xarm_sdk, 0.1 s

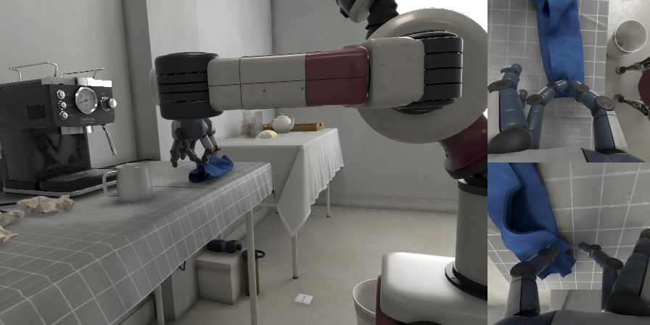R 828 -191 779, -4 0 -100, 100 0 -4, 30, tips 0 -24 145, 23 103 129, 0 23 147, -23 103 129. L 730 -2 814, 3 -50 -86, -100 2 -4, 0, tips 0 9 146, 23 -78 145, 0 -8 147, -23 -78 145. Camera 245 823 948, 39 -91 -16, -92 -39 -5
right.set_servo_cartesian([828.1, -190.9, 778.6, -177.7, 0.1, 90.0])
right.set_gripper_position(199)
right.move_thumb(0.0, -24.4, 145.0)
right.move_index(23.0, 102.5, 129.2)
right.move_middle(0.0, 22.9, 146.6)
right.move_ring(-23.0, 102.6, 128.8)
left.set_servo_cartesian([730.1, -2.1, 813.5, -177.2, -30.0, -92.4])
left.set_gripper_position(0)
left.move_thumb(0.0, 8.6, 145.7)
left.move_index(23.0, -78.0, 145.1)
left.move_middle(0.0, -7.9, 147.2)
left.move_ring(-23.0, -78.0, 145.1)

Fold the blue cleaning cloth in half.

right.set_servo_cartesian([828.1, -190.9, 775.6, -177.8, 0.1, 90.0])
right.set_gripper_position(201)
right.move_thumb(0.0, -24.8, 145.1)
right.move_index(23.0, 103.0, 129.3)
right.move_middle(0.0, 23.2, 146.7)
right.move_ring(-23.0, 102.7, 128.7)
left.set_servo_cartesian([730.2, -2.3, 813.4, -177.2, -30.0, -92.4])
left.move_thumb(0.0, -19.0, 128.9)
left.move_index(23.0, -77.9, 145.2)
left.move_middle(0.0, 32.0, 119.8)
left.move_ring(-23.0, -77.9, 145.2)
